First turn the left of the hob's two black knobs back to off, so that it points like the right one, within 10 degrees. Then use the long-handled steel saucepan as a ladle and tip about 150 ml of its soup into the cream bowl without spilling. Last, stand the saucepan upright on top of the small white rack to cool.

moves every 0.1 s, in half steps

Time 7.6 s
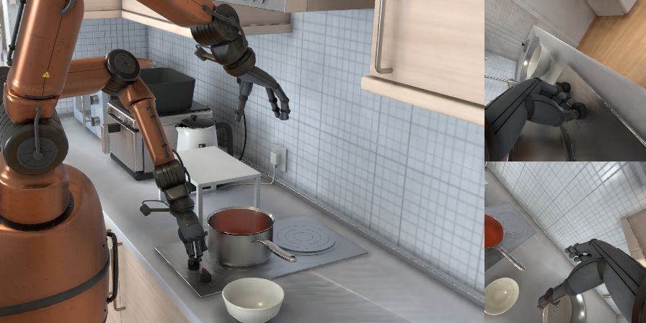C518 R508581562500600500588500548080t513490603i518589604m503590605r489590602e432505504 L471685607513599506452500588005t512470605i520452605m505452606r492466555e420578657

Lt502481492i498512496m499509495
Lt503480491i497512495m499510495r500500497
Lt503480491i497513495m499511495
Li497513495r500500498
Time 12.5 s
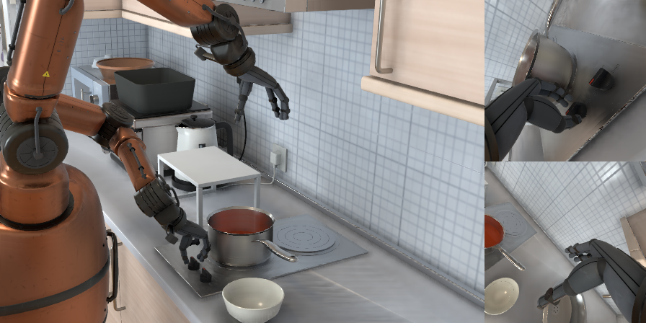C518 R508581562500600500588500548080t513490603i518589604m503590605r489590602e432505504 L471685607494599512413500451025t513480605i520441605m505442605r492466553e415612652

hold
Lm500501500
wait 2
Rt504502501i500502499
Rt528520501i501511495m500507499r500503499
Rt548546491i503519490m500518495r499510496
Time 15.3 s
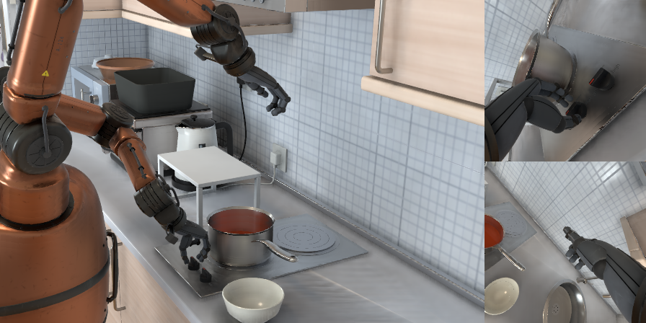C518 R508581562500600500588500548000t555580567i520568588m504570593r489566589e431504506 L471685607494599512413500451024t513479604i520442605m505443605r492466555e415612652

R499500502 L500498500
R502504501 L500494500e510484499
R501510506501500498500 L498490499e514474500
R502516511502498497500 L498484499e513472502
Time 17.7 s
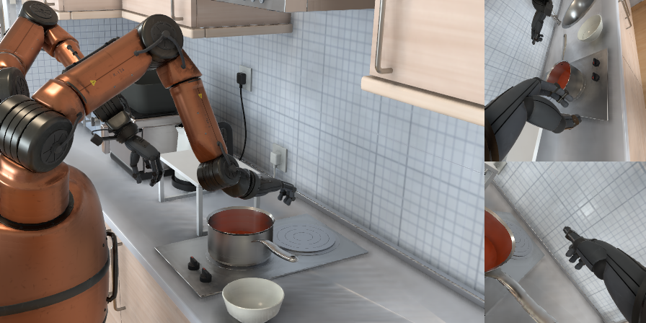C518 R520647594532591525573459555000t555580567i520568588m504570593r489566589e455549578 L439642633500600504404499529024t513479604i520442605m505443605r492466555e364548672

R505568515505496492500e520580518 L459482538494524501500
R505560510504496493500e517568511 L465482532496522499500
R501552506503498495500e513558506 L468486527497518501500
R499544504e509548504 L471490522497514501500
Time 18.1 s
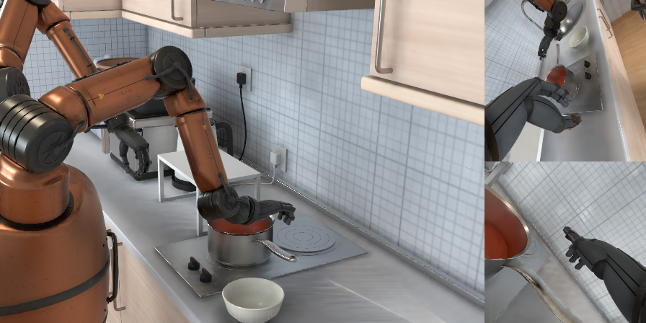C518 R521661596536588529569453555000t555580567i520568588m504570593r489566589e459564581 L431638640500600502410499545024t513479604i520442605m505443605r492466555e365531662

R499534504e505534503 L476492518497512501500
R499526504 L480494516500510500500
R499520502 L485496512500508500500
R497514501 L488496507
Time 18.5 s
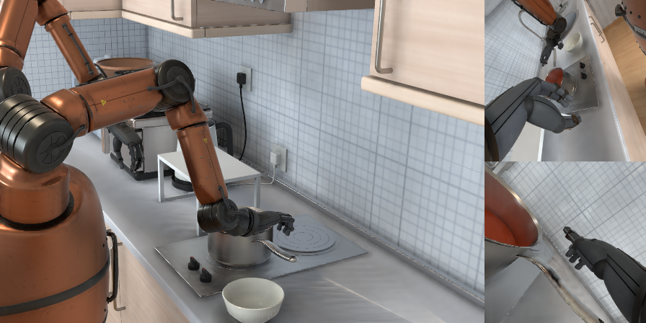C518 R521667597537588529569453555000t555580567i520568588m504570593r489566589e460571582 L426637644500600501414500551024t513479604i520442605m505443605r492466555e366526658

R497506501 L493498503
hold
hold
R500500500
R498502499
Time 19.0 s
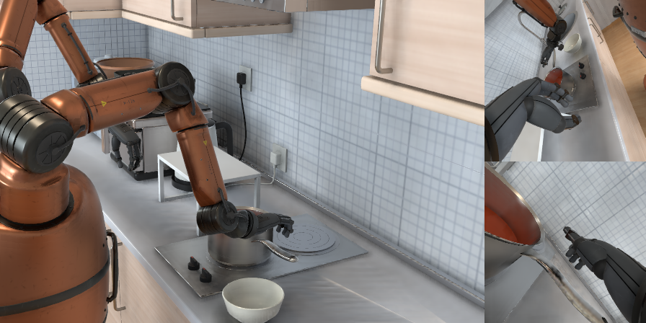C518 R521668598537588529569453555000t555580567i520568588m504570593r489566589e460571582 L425637645500600500414500552024t513479604i520442605m505443605r492466555e366525658

R498504499502500501500
R500508500503500502500
R499514502505500503500
R499522502507500504500
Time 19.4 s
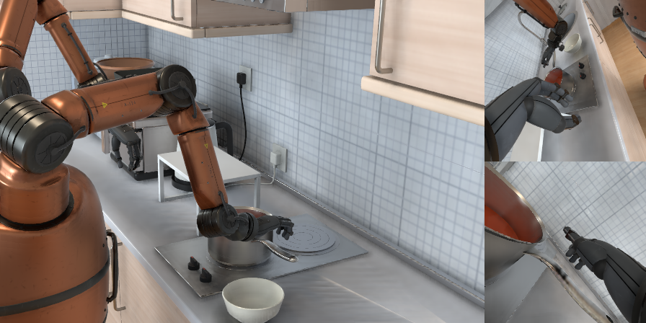C518 R521670598535588531570453554000t555580567i520568588m504570593r489566589e461573581 L425637644500600500414500552024t513479604i520442605m505443605r492466555e366525658

R498524503508500503500
R498524503508500503500
R501524503507500504500
R499524504505500503500
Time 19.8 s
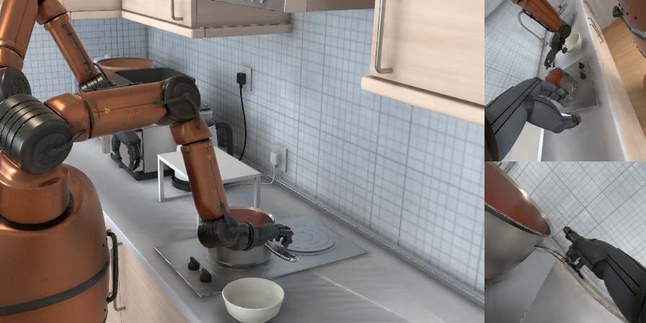C518 R520676599533587536571452552000t555580567i520568588m504570593r489566589e463578579 L425637644500600500414500552024t513479604i520442605m505443605r492466555e366525658

R499522504503500502500
R498518503
R499516502
R500510500
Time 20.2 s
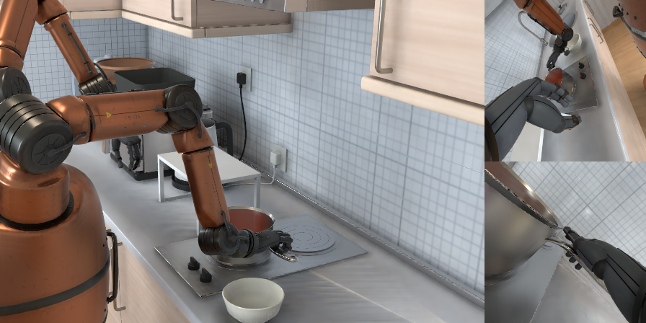C518 R520680600532587537571452551000t555580567i520568588m504570593r489566589e464582578 L425637644500600500414500552024t513479604i520442605m505443605r492466555e366525658

hold
R498502499
hold
hold
Ri499489494m500488494r501489493
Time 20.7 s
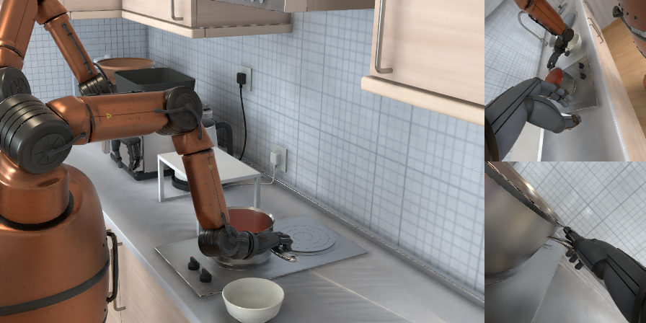C518 R520681599532587537572452551000t555580567i520567587m504570593r489565589e464583578 L425637644500600500414500552024t513479604i520442605m505443605r492466555e366525658

hold
Ri499489494m500489493r500489493
Ri500491493m500491492r500491492
Ri500492492m500492491r500492492
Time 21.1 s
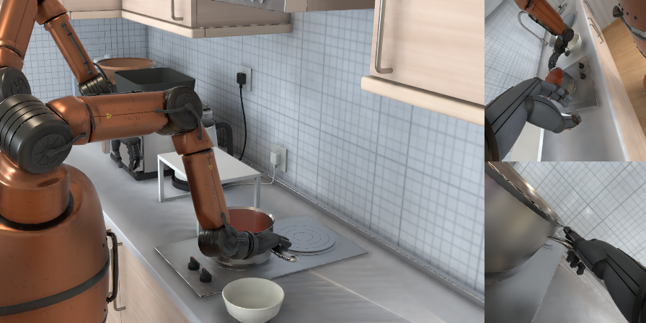C518 R520681599532587537572452551000t555580567i519552578m504554583r489550578e464583578 L425637644500600500414500552024t513479604i520442605m505443605r492466555e366525658

Ri500494492m500492491r500493491
Ri500495491m500494491r500495491
Ri500495491m500494490r501495491
Ri500495491m500494490r500495490
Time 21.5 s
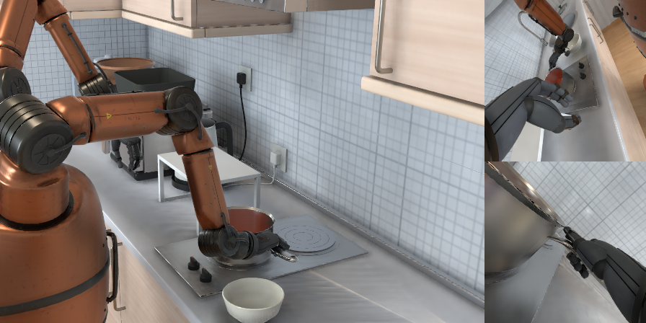C518 R520681599532587537572452551000t555580567i519546567m504546570r490543567e464583578 L425637644500600500414500552024t513479604i520442605m505443605r492466555e366525658

Ri500495491m500494490r500495490
Ri500496491m500495490r500496490
Ri501500500m500501500r500500501
Ri500500499m500500499r500501500
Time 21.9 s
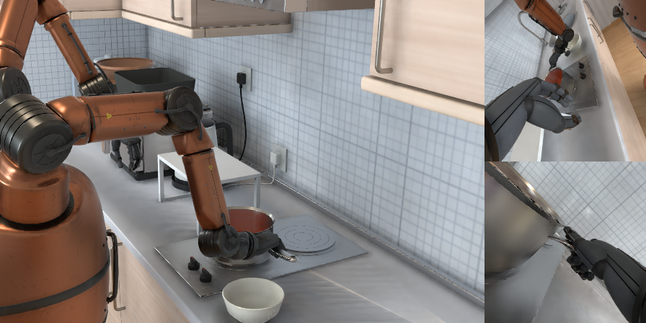C518 R520681599532587537572452551000t555580567i519542561m504542563r490539559e464583578 L426637644500600500414500552024t513479604i520442605m505443605r492466555e366525658

Ri500500499m500500499r500500499
Rm500500498r500500499
Ri500500498m500500498r500500498
Ri500500498m500500498r500500498
Ri500500497m500500497
Rm500500497r500500498
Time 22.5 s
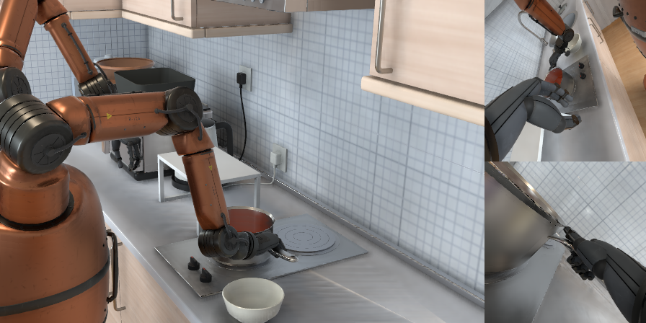C518 R520681600532587537572452551000t555580567i519541559m504542559r490539557e464583578 L426637644500600500414500552024t513479604i520442605m505443605r492466555e366525658

Rt499500500i500500497m500500497r500500498
Rm500500497r500500498
Ri500500497m500500497r500500498
Rm500500497r500500498
Ri500500497m500500497r500500498
Rm500500497r500500498
Ri500500497m500500497r500500498
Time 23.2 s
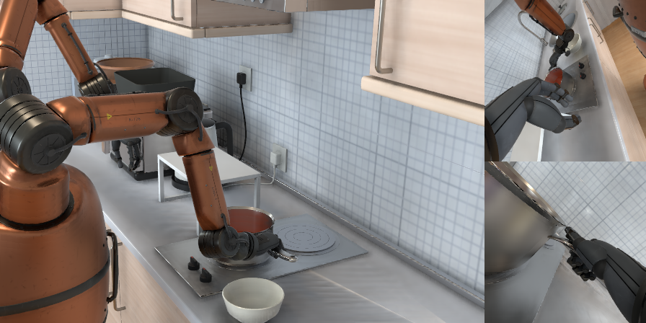C518 R520681600532587538572452551000t553581566i519540558m504540557r490539554e464583578 L426637644500600500414500552024t513479604i520442605m505443605r492466555e366525658

Rm500500497r500500498
R500498500498500499500r500500498
Ri500500497m500500497r500500498
Rr500500498
R499496497m500500497
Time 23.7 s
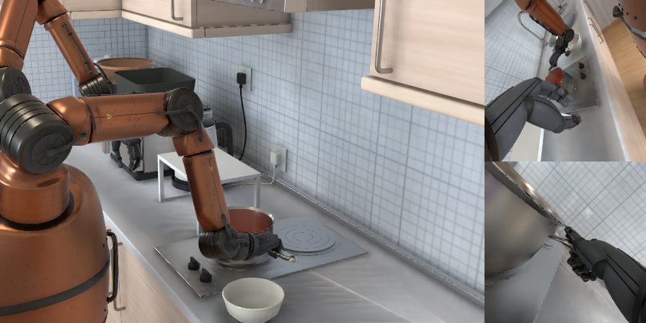C518 R520681600532587538571452551000t554581566i519539557m504540556r490538553e464584578 L426637644500600500414500552024t513479604i520442605m505443605r492466555e366525658

R499494497r500500498
R499490497m500500497
R498488499r500500498e492490509
R498486499i500500497m500500497r500500498e492488509
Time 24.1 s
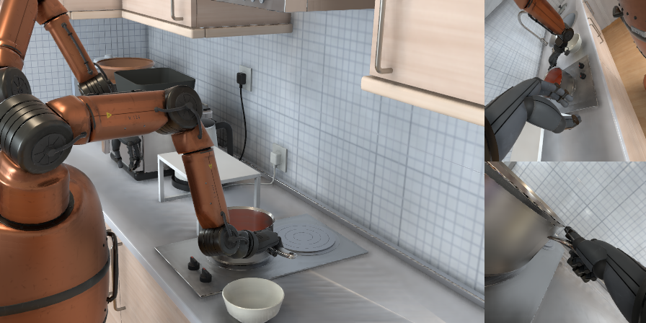C518 R520680600532587538571452551000t554581566i519539556m504539555r490537552e464582578 L426637644500600500414500552024t513479604i520442605m505443605r492466555e366525658

R498482499e497484505
R500478500i500500498m500501499e498480503
R500476500m500501498e494478506
R498478499i500500497m500500497r500500498
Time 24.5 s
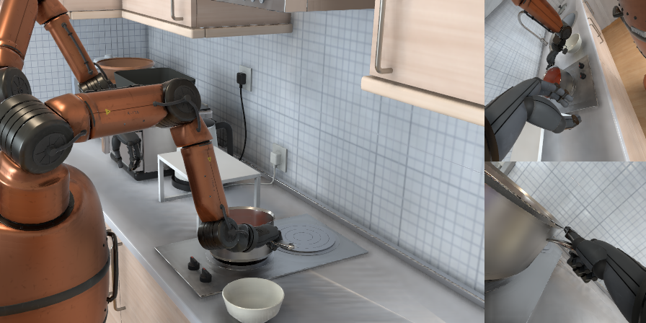C518 R520676600532587537571452551000t554580567i519539556m504539554r490537551e463579579 L426637644500600500414500552024t513479604i520442605m505443605r492466555e366525658

R498480499
R498476499r500500498
R498478499m500501497r500501498
R501484498m500501497
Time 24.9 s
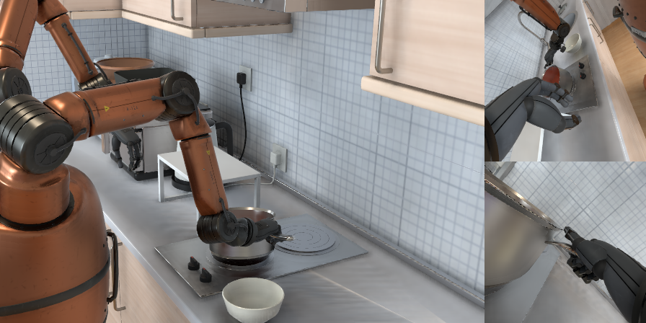C518 R520672600533587537571452551000t554580567i518538556m504538553r490537549e462575580 L426637644500600500414500552024t513479604i520442605m505443605r492466555e366525658

R501486498i501501496r500501498
Rm500501497
R498492499r500501498
R498494499502500504500
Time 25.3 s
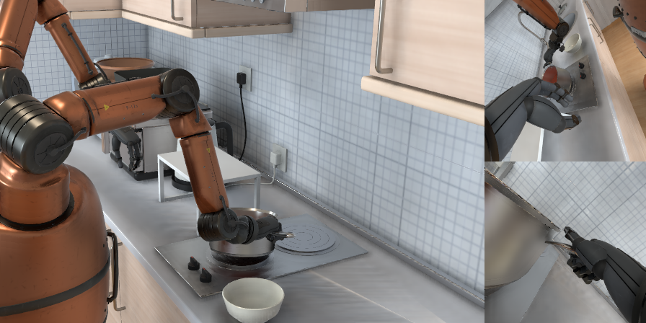C518 R520671600533587537571452551000t554580567i519537556m504537552r490537548e462574580 L426637644500600500414500552024t513479604i520442605m505443605r492466555e366525658

Ri500501496m500501497r500501498
hold
hold
Rr499501498
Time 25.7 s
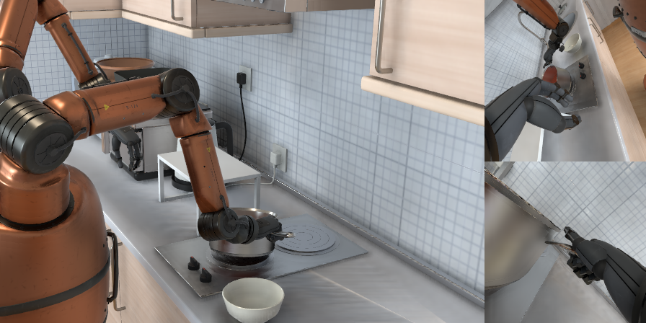C518 R520671600533587536571452551000t554580567i519537555m504537552r490536548e462574580 L426637645500600500414500552024t513479604i520442605m505443605r492466555e366525658

hold
R497494498m500501497
Rr500501498
hold
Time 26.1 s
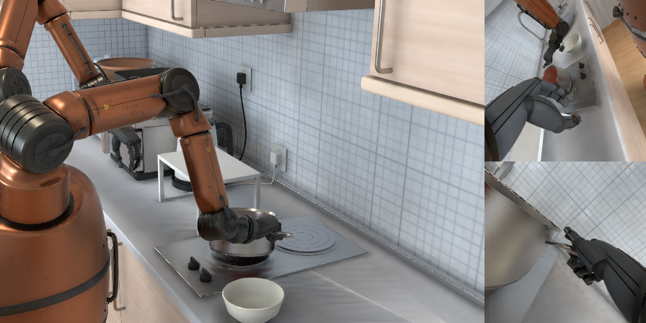C518 R520671599533587537571452551000t554580567i519537555m504537552r489536547e462574580 L426637645500600500414500552024t513479604i520442605m505443605r492466555e366525658

hold
R498494499503498502500r500501498
hold
R500492500505500503500
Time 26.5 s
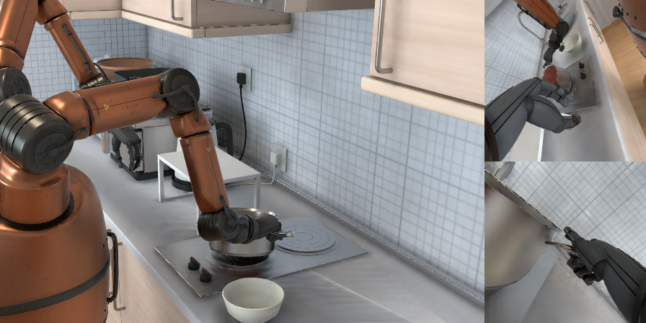C518 R520671600533587537571451551000t554580567i519537555m504537552r490536547e462574580 L426637645500600500414500552024t513479604i520442605m505443605r492466555e366525658

R498488499506500502500r500501498
R498484499508500503500t498501500
R498482499509500504500t495502499
R500480500511500502500m501501496r500501498
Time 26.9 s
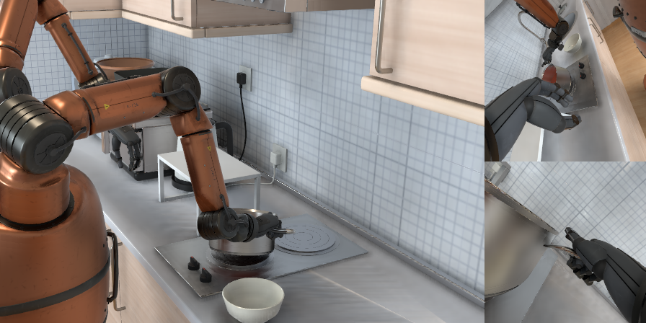C518 R520669600533585540571450549000t551582566i518536556m504536552r490536547e463573579 L426637645500600500414500552024t513479604i520442605m505443605r492466555e366525658

R499478502512500503500t495502499
R499476502512500503500t496502499
R499474502514500504500
R498474499514500504500
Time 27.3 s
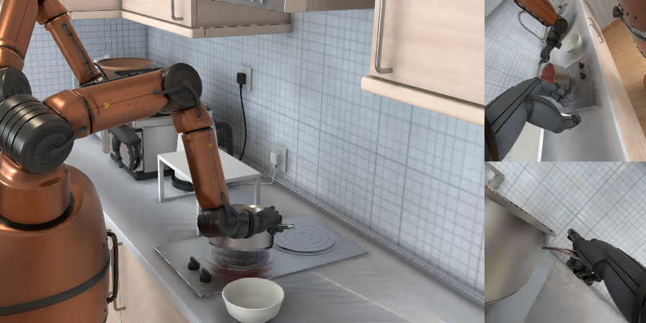C518 R520665600533583545571447546000t547584565i518535557m504535552r490535547e463571578 L426637645500600500414500552024t513479604i520442605m505443605r492466555e366525658

R499472497514500504500
R499476497514500504500t499500500
R497480498514500504500i501503494
R497484498512500503500
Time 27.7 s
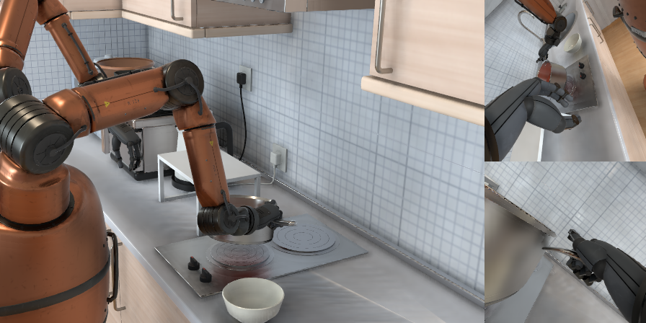C518 R520661600533580550571444543000t545584565i518534557m504535552r490535547e464569577 L426637645500600500414500552024t513479604i520442605m505443605r492466555e366525658

R498486496509500504500e500502500
R498490496508500505500e500502500
R497490498r500501498e507500493
Re508498491
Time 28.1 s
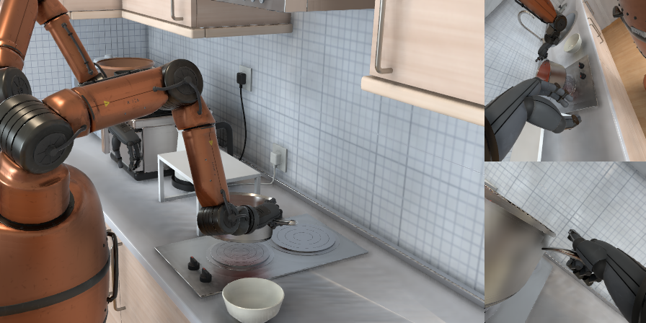C518 R520660600533579551571444542000t545584565i518534556m504535552r490535547e464569577 L426637645500600500414500552024t513479604i520442605m505443605r492466555e366525658

R498492499508500505500
Rr500501497
hold
hold
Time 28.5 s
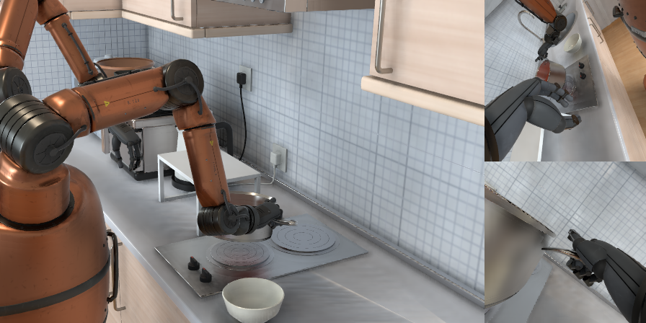C518 R520660600532579552571444542000t545584565i518534556m504535552r490535546e464568577 L426637645500600500414500552024t513479604i520442605m505443605r492466555e366525658

Ri501504494
R499492497
R499490494
R500488493
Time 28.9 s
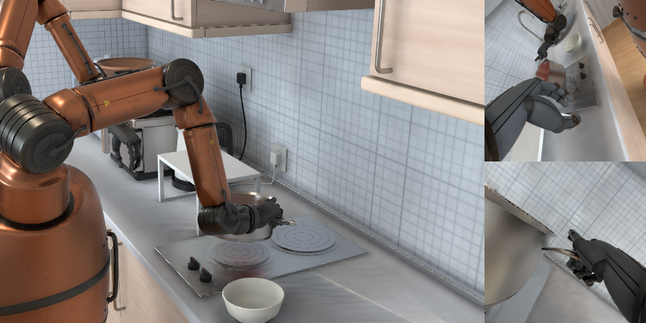C518 R520659600532579552571444542000t545584565i518533556m504535552r489535546e464568576 L426637645500600500414500552024t513479604i520442605m505443605r492466555e366525658

R501486491
R503486488
R504484486
R504480483
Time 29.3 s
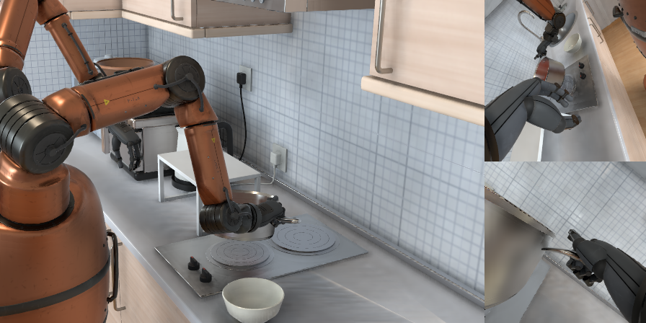C518 R521657597532579552571444542000t545584565i518533556m504535552r489535546e465567575 L426637645500600500414500552024t513479604i520442605m505443605r492466555e366525658

R503478481507500504500
R504480479
R506480476
R508478474
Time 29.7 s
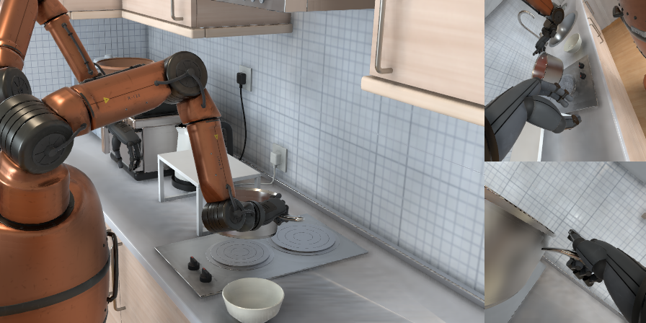C518 R523654593532579552571443541000t545584565i518533556m504535552r489535546e467564573 L426637645500600500414500552024t513479604i520442605m505443605r492466555e366525658

R506478468
R507478464
R506476461
R506474461
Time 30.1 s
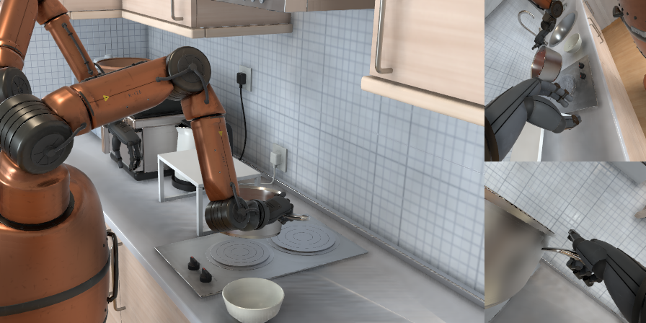C518 R525650585532579552571443541000t545584565i518533556m504535552r489535546e469561569 L426637644500600500414500552024t513479604i520442605m505443605r492466555e366525658

R505476456
R506476454e508490484
R508476451503500502500e508492484
R510476449e514492475
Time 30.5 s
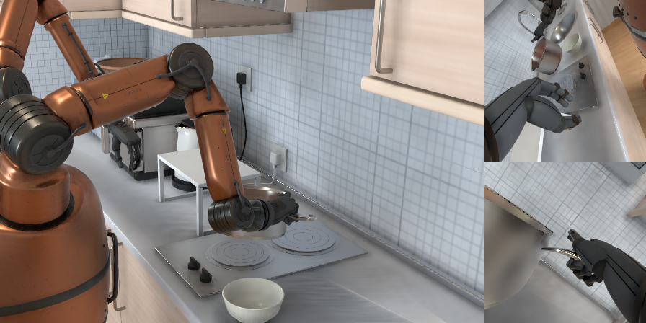C518 R527646575533579551571443542000t545584565i518533556m504534552r489535546e471559566 L426637645500600500414500552024t513479604i520442605m505443605r492466555e366525658

R510476444503498502500e517492470
R509478442502498501500e517492466
R510480437500498500500e519492464
R511480436500498500500e519494464
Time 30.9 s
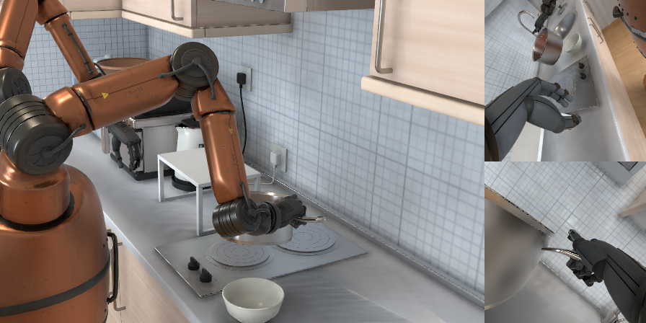C518 R530643563534580550569443545000t545584565i518533556m504534552r489535546e474558560 L426637644500600500414500552024t513479604i520442605m505443605r492466555e366525658

R513478439500498500500i501504494e516496468
R515478441500496500500e516496465
R512480438500496500500e517498463
R508482436498498499500e517500463
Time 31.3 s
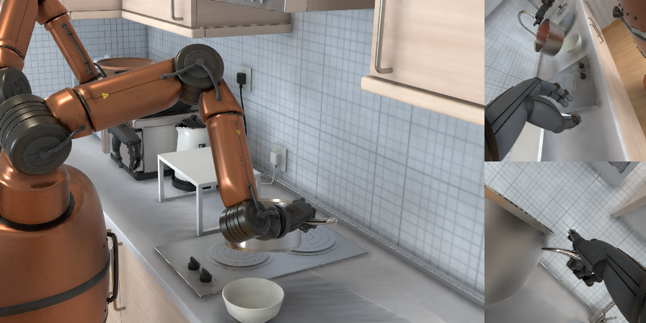C518 R533639549536581547566443549000t545584565i518533556m504534552r489535546e477559554 L426637644500600500414500552024t513479604i520442605m505443605r492466555e366525658

R510486437498498499500e516504465
R512488441498496499500e515506467
R510488444497496501500e514506464
R506488447498496499500e512504467
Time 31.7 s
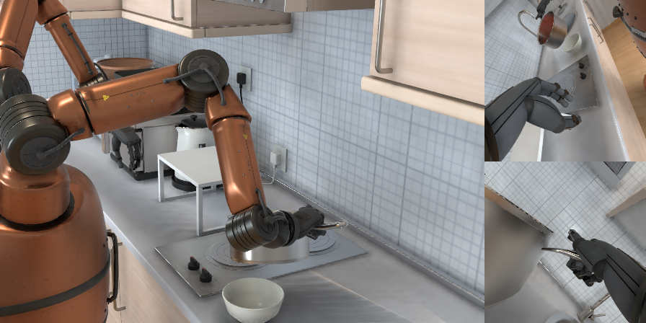C518 R536638537538582543562443554000t545584565i518533556m504534552r489535546e480560547 L426637644500600500414500552024t513479604i520442605m505443605r492466555e366525658

R505486448498498499500e511504469
R506486451497498498500m500503496e510504471
R505486453497496498500e509504472
R502492456498496499500e509506472
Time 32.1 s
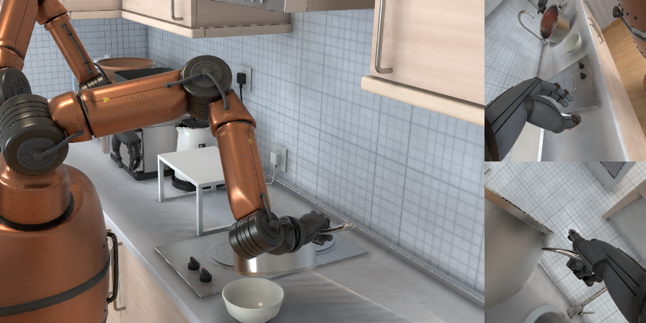C518 R538636526541582539558443559000t545584565i518533556m504534552r489535546e482562541 L426637644500600500414500552024t513479604i520442605m505443605r492466555e366525658

R501492462498496499500e508506474
R501494465496496499500e506506480
R501496469496498499500e505506482
R501494472498498499500e505506482
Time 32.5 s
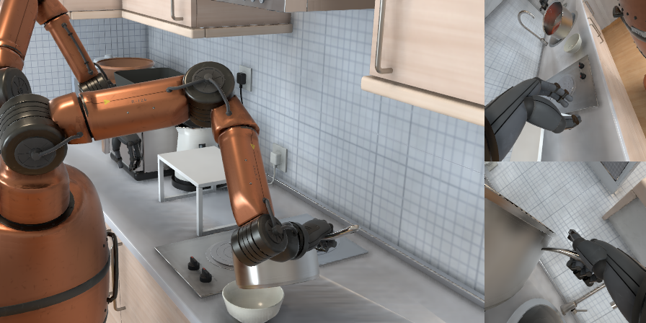C518 R539637519544583536554444563000t545584565i518533556m504534552r489535546e484565537 L426637644500600500414500552024t513479604i520442605m505443605r492466555e366525658

R502492475498496499500e504504483
R503492478497496501500e503500485
R501494484498498499500e502502489
R500494486498498499500i501504494e502502489
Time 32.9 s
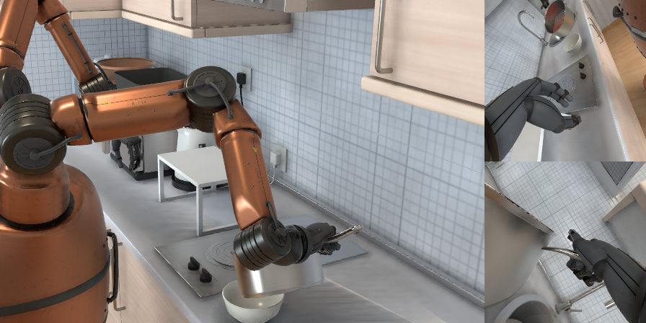C518 R540636514546582533550445567000t545584565i518533556m504534552r490535546e485566535 L426637644500600501414500552024t513479604i520442605m505443605r492466555e366525658

R499496487499498502500m501503496e502502489
R500496488499498502500e502502489
R499496490500498500500e501502496
R498496492499498502500e502504494
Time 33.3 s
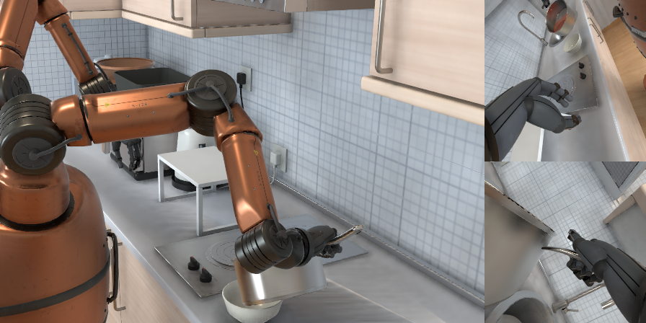C518 R541637512548582530547446570000t545584565i518533555m504534551r490535546e485568534 L426637644500600500414500552024t513479604i520442605m505443605r492466555e366525658

Re501498496
R498496496502500504500
R498494496503500502500
R497494498m500503496
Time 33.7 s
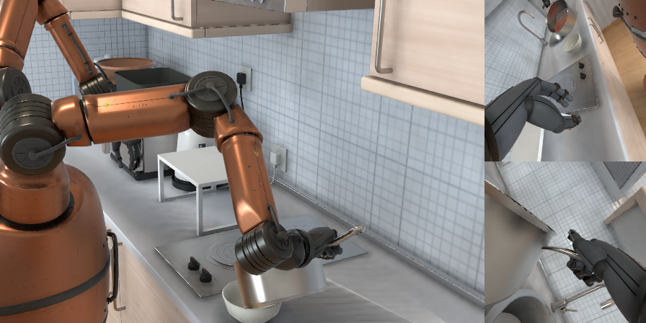C518 R541637511549582529546447571000t545584565i518533555m504534551r490535546e485568533 L426637644500600500414500552024t513479604i520442605m505443605r492466555e366525658

hold
hold
hold
hold
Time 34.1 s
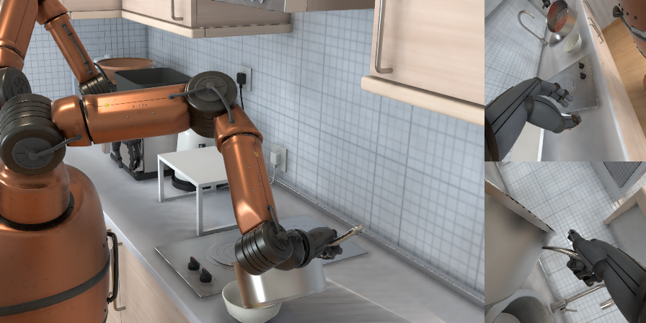C518 R541637511549582529546447571000t545584565i518533555m504534551r490535546e485568533 L426637644500600500414500552024t513479604i520442605m505443605r492466555e366525658

hold
hold
hold
hold
